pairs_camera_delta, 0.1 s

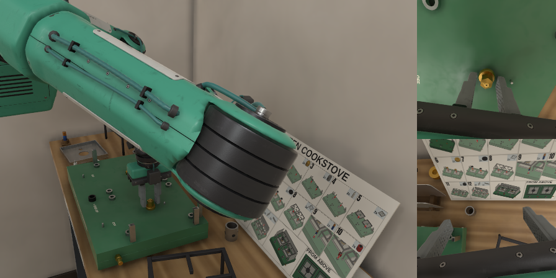R 67 70 897, 42 63 65, 59 36 -72, 110. L -164 173 1111, -3 91 41, 88 -17 44, 29. Base. Camera 717, 3 -91 -42

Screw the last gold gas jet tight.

R: position x=+0 y=+0 z=+0 | L: position x=+0 y=+0 z=+0 rotation rx=+0.1 ry=-1.6 rz=-0.7 | base forward=+0 left=+0 turn_left=+0.0
